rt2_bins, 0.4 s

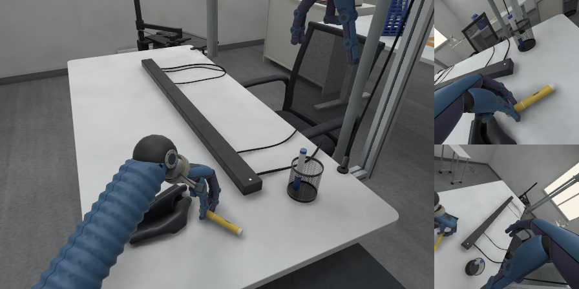R 744 -226 423, 0 0 -100, 100 0 0, 116, tips 15 -27 139, 24 111 142, 6 111 142, -8 31 71. L 823 -21 23, -16 -7 -98, -54 84 2, 14, tips 15 -24 144, 24 -52 143, 6 -54 142, -9 -31 67. Camera 339 182 589, 74 -36 -57, -44 -90 0

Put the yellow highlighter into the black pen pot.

0 128 128 128 128 128 128 0 128 128 128 128 128 128 128 128 128 128 128 128 127 127 161 128 128 128 254 129 128 128 127 130 127 128 130 127 128 127 124
